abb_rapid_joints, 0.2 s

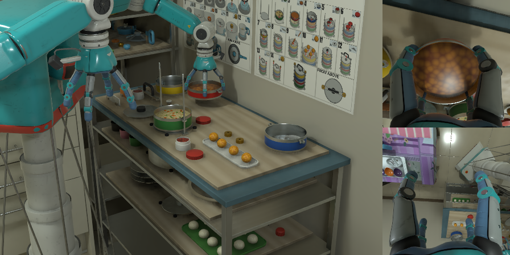R joints 61 87 -30 125 -68 107 148, 328 -348 348, 0 0 -100, 0 100 0, 126, tips 0 -73 123, 72 0 123, 0 72 123, -72 0 123. L joints 58 84 -82 84 -83 62 17, 428 549 81, 0 0 -100, 99 12 0, 126, tips 0 68 124, 70 0 123, 0 -71 122, -68 0 123. Torso joints 509. Base. Camera 704 -1387 750, -16 91 -39, 99 16 -2
T_ROB_R: MoveAbsJ [61.3,86.7,-30.3,125.2,-68.4,107.5,148.2], vmax, fine, tool0;
T_ROB_R: g_MoveTo 126.1;
T_ROB_R: Set_thumb [0.0,-72.6,123.2];
T_ROB_R: Set_index [72.4,0.0,123.3];
T_ROB_R: Set_middle [0.0,72.4,123.3];
T_ROB_R: Set_ring [-72.4,0.0,123.3];
T_ROB_L: MoveAbsJ [58.0,84.2,-82.0,84.0,-82.5,62.4,17.3], vmax, fine, tool0;
T_ROB_L: g_MoveTo 125.7;
T_ROB_L: Set_thumb [0.0,67.9,123.7];
T_ROB_L: Set_index [70.1,0.0,122.6];
T_ROB_L: Set_middle [0.0,-71.2,122.3];
T_ROB_L: Set_ring [-68.4,0.0,123.4];
Set_torso [508.8];
Set_base [0.0,0.0,0.0];

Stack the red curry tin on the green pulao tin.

T_ROB_R: MoveAbsJ [61.2,86.8,-30.3,125.2,-68.4,107.4,148.1], vmax, fine, tool0;
T_ROB_R: Set_index [72.3,0.0,123.3];
T_ROB_R: Set_ring [-72.3,0.0,123.3];
T_ROB_L: MoveAbsJ [60.7,88.0,-81.0,91.3,-83.7,65.6,21.4], vmax, fine, tool0;
T_ROB_L: g_MoveTo 110.5;
T_ROB_L: Set_thumb [0.0,32.1,125.6];
T_ROB_L: Set_index [7.5,0.0,117.6];
T_ROB_L: Set_middle [0.0,-9.9,119.9];
T_ROB_L: Set_ring [-4.7,0.0,116.6];
